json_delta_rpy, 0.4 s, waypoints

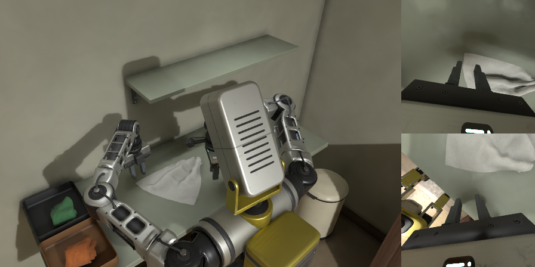R 313 -118 103, 0 0 -100, 87 -49 0, 32. L 529 70 55, -4 -3 -100, 1 -100 3, 29. Base. Camera -303 468 917, 61 -52 -60, -65 -76 0

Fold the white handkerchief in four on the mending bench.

{"right": {"position": {"x": 1.8, "y": 4.3, "z": -1.7}, "rotation": {"roll": -0.1, "pitch": 0.1, "yaw": -3.6}}, "left": {"position": {"x": 0.2, "y": 0.1, "z": 0.3}, "rotation": {"roll": 1.5, "pitch": -2.6, "yaw": -8.4}}}
